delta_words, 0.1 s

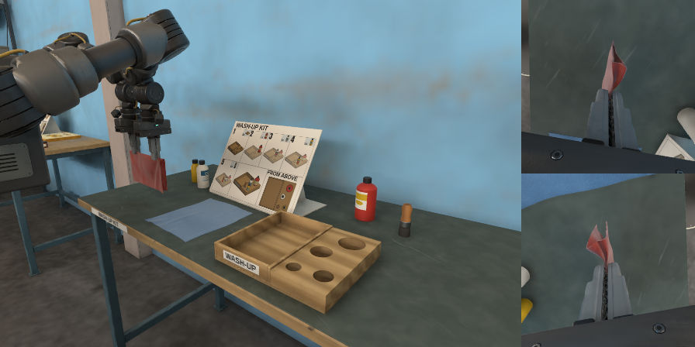R -360 225 1050, 0 100 0, -67 0 -74, 3. L -462 222 1144, 0 100 0, 67 0 74, 3. Base. Camera 401, 0 27 96, 100 2 0

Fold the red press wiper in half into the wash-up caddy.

R right 0 tipaway 0 open 1 L right 0 tipaway 0 open 1 B500500500
